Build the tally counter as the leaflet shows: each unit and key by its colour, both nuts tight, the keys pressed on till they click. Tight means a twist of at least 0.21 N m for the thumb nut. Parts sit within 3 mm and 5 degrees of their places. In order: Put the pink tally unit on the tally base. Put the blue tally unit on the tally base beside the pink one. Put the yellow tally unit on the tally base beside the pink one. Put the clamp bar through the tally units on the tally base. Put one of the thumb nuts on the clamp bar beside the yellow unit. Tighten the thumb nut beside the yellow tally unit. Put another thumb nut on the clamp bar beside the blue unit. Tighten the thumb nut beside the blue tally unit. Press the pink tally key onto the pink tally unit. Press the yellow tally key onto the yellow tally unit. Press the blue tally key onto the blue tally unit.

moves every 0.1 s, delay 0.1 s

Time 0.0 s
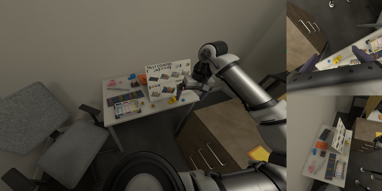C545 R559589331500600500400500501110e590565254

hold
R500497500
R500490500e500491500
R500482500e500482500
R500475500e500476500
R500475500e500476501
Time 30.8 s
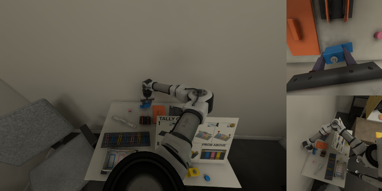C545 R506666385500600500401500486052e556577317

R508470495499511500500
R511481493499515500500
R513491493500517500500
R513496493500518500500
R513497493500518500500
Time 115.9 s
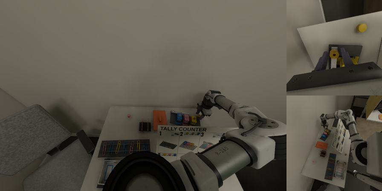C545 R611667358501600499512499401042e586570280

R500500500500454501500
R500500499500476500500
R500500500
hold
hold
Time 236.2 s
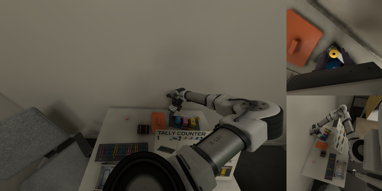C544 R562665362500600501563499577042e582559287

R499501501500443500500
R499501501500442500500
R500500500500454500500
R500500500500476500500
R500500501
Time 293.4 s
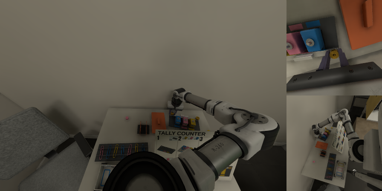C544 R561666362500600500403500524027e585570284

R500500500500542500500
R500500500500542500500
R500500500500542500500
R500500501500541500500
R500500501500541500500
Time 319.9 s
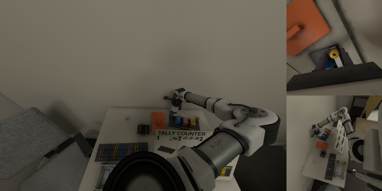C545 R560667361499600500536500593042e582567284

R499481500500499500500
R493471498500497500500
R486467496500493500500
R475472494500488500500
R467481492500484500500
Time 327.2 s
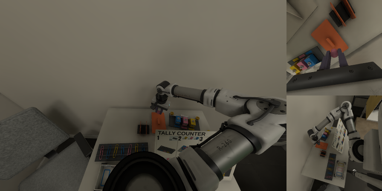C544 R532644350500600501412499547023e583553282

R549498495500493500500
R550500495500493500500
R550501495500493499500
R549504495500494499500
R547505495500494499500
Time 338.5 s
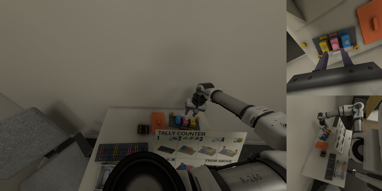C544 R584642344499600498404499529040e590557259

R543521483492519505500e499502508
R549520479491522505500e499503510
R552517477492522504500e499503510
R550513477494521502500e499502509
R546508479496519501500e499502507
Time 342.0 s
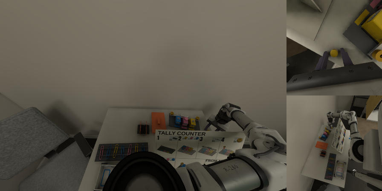C545 R621673326483597485436500576040e590578263

Re495480515
hold
hold
R500501499
hold
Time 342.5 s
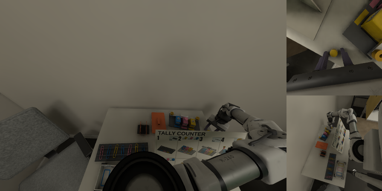C544 R622672327483597485435500576040e590570270

hold
R500500500501500500460
hold
hold
hold
hold
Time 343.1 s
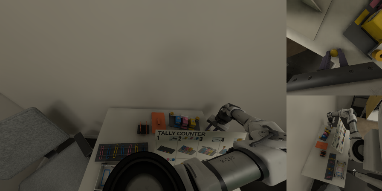C544 R622672327483598486435499576024e590570269

hold
R500493501
R499484502e501495494
R499474502e502494488
R498468503e503496486
R494464505e502492488
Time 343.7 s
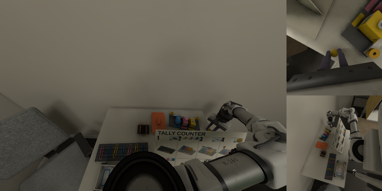C544 R622666328483598486435499576023e591568267

R488464507e500486492
R480469510
R474476513
R469485516
R467493518
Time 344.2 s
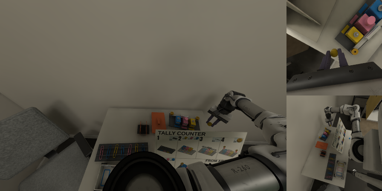C545 R613651331483598486436500577023e588562261

R469499518
R473501516
R480502511
R486502508
R492501504
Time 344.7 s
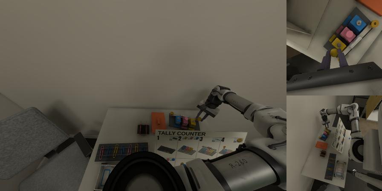C545 R598649339483598486436500577023e587559265

R497500502
hold
hold
hold
R499502500
R497503500
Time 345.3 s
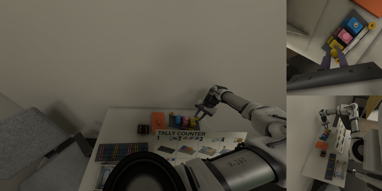C545 R596649340483598486436499576023e587559266

R495505500
R494507500
R494508500499500500500
R496508500
R498506500
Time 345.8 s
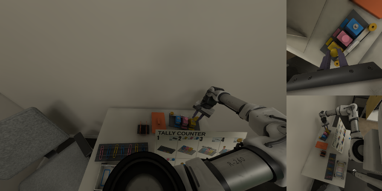C545 R594653340483597485436500576023e587560267

R499504500
hold
R500501500
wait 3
R500501501
R500502501
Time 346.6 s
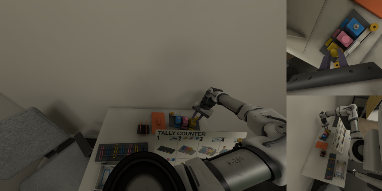C545 R594654340483597485436500577023e587561267

R500503500
hold
R500502500
R500502500
R500502500
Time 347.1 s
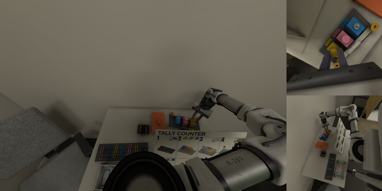C545 R594655340483597485436500577023e587562267

R500503500
R500504500
hold
R500505500
R501504500
hold
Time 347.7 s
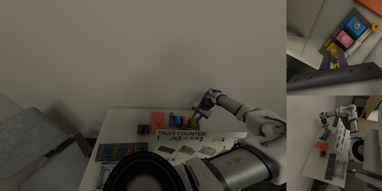C545 R593657340482597485436500577023e587563268

R500502500
R500503500
hold
R501502500
R501503500
hold
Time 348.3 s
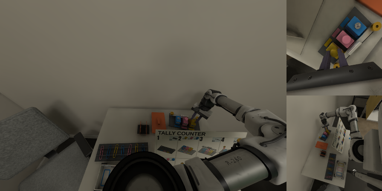C545 R593658340482597486436500577023e587563268

hold
hold
R501502500
R501501500
R501500500
hold
R501499500
hold
hold
hold
hold
hold
R501498500
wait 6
R501498500500500499517
R501499500e499496502
Re499496502
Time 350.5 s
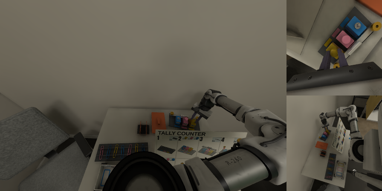C545 R593657340483597486436500577023e587563268

hold
hold
hold
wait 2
R500491500
R500482500
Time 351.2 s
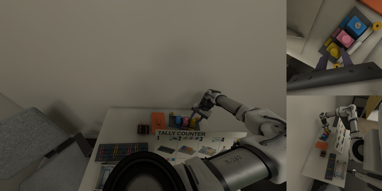C544 R595656341483597485435500576040e589561269

R500471500
R499463499501500500500
R498457497502500499500e497477484
R497456494503500497500e499482478
R497456493504500495500e501489473
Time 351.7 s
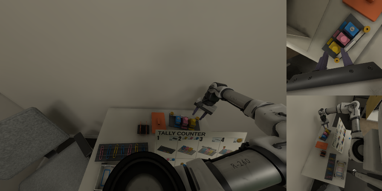C544 R595641341484598487435500576040e588553265

R497456492504500494500e502494471
R497457491504500494500e502498470
R497457490505500494500e501497471
R496458488505500495500e500498472
R496458485504500496500e498495474
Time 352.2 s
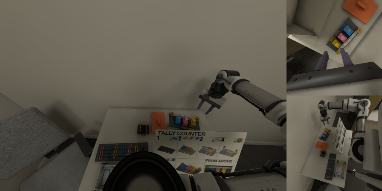C545 R591619335495600495436500576040e586550249

R496462480503500497500e496493473
R495465475502500498500e498500473
R495471473e498502473
R496477474e496498477
R497483480
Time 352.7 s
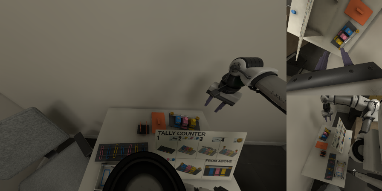C545 R589600324500600501436500577040e585549234

R497488486499500500500
R498494492
hold
hold
hold
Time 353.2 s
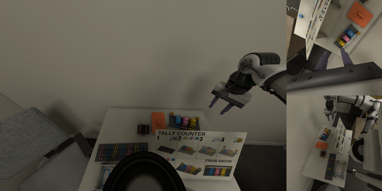C544 R590593319500600500435500576040e585545229

B497500500
B488500500
B475501500
B462501500
B450501500
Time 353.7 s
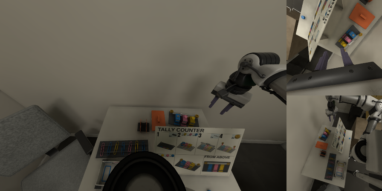C545 R586593315500600499436500577040e581545227

B442501500
B436502500
B434502500
B435501500
B438501500
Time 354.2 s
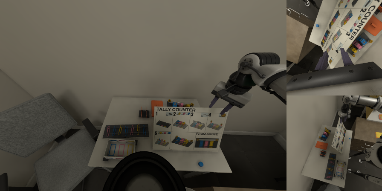C545 R584594316500600500435500576040e580547230

B445501500
B453501500
B465501500
B477501500
hold
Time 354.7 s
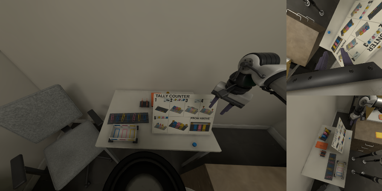C545 R591594314500600500436500576040e586547226

hold
hold
hold
hold
hold
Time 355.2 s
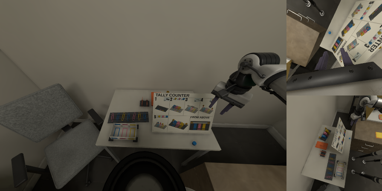C545 R585594318500600500435500576040e582547228

hold
hold
hold
R500508497
R500519495
R499531492
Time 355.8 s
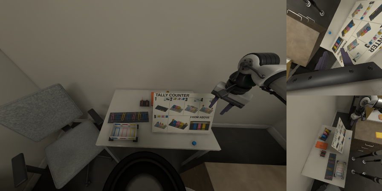C545 R587593319500600500435500576040e583545229

R498539490
R499545488
R499547488
R499548487
R499548487
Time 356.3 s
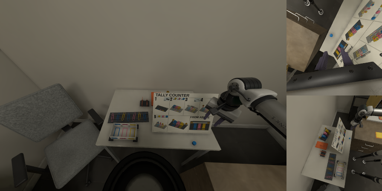C545 R587613314500600500435500576040e585554223

R500548488
R500548491
R500549493
R500549495
R500544497
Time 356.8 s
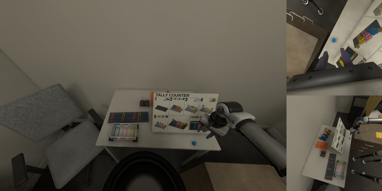C545 R587639308500600500435500576040e586567219

R500537498
R500528499
R500520500
R500510500
R500504500
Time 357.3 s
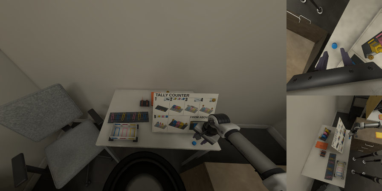C545 R587656307500600500435500576040e587575220

hold
hold
hold
R500503500
R500507500
R500512500
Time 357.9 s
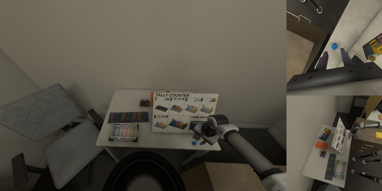C545 R587658307500600500435500576040e587576220

R500515500
R499518500
R499519500
R500517500
R500514499
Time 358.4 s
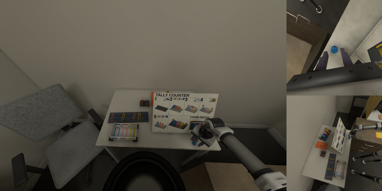C545 R586666307500600500435500576040e587580221

R501511500
R500508500
R500504500
hold
R500500500
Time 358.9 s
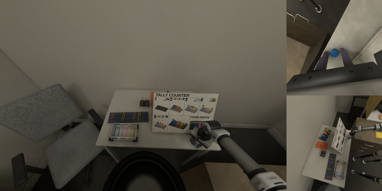C545 R586671307500600500435500576040e587583222

hold
hold
R500500500501500500460
hold
R500500500500500500500
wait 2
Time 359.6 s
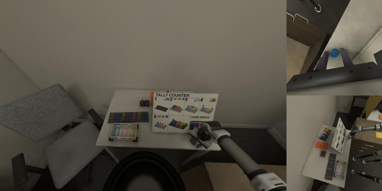C545 R586671307500600500435500576040e587583221

hold
hold
hold
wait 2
R500491500
R500480501
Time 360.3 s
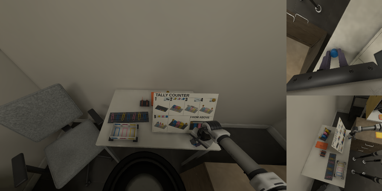C545 R586671307500600500435500576023e587583222

R500468501e499486495
R500460501
R499454503
R497452505500499500500
R495451507500498500500
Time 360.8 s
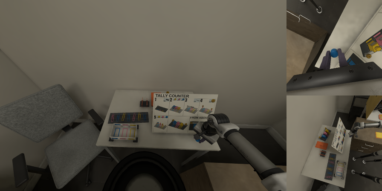C545 R586653308500600500435500576023e587576220

R494452508500497501500
R495452510499497501500
R495452511499497500500
R494452512500497500500
R492453514500497500500
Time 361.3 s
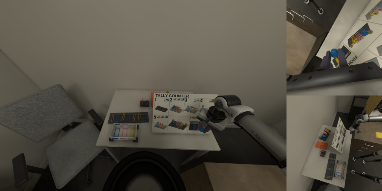C545 R583628313500600500431500573023e586562223

R490456519500496500500
R489458524500495500500
R487461527500494500500
R487463527500494500500
R488467525500494500500
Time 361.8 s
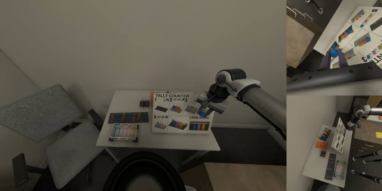C545 R577605324500600500425500567023e586551233

R490472522500495500500
R493478517500497500500
R495485512500498500500
R497492507
hold
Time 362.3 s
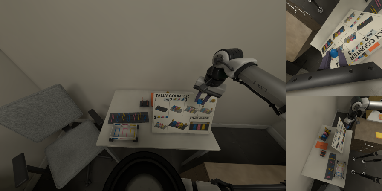C545 R573593333500600500421500562023e585545244

hold
hold
B503500500
B512500500
B525500500
R500501502 B538499500
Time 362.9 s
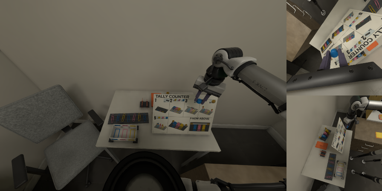C545 R573593335500600500421500562023e585545245

B550499500
B558499500
B563500500
B566500500
B566499500
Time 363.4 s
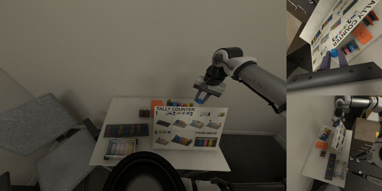C545 R578594336500600500421500562023e589546243

B562499500
B556499500
B547499500
B537499500
B524500500
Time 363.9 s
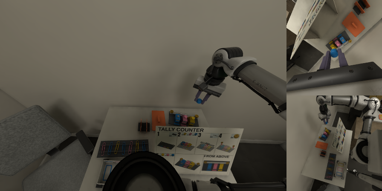C546 R571595336500600500422500562023e582547244

B511500500
hold
hold
hold
hold
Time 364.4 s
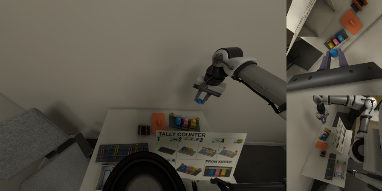C545 R574592333500600500421500561023e586544244

hold
hold
R500500500
R500505502
R499517508500499500500e501503507
R498534516500497501500e502506514
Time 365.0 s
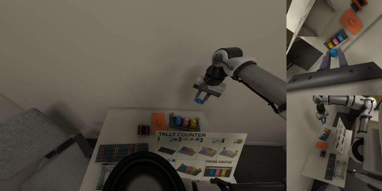C545 R574593333500600500421500561023e586544244

R497552522500495501500e503509520
R495566523501494500500e504513524
R492573521501493499500e503514526
R490574516501492499500e502515526
R490568511501492500500e500512524
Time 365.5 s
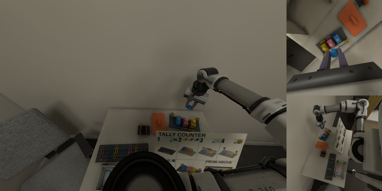C545 R571620343499600500416500554023e587549255

R492555506501493500500e499508520
R494537502500495500500e499506514
R497518500
R499506500500499500500
hold
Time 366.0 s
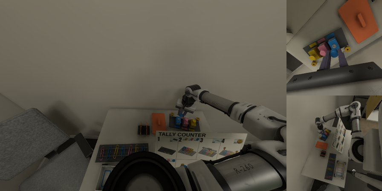C545 R568645346500600500411500545023e587554264

hold
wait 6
R500502500
R500506500
R501510500
R501513500
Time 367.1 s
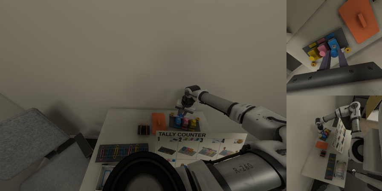C545 R568646346500600500411500545023e587555264

R500513500
R500512500
R500509500
R500506500
hold
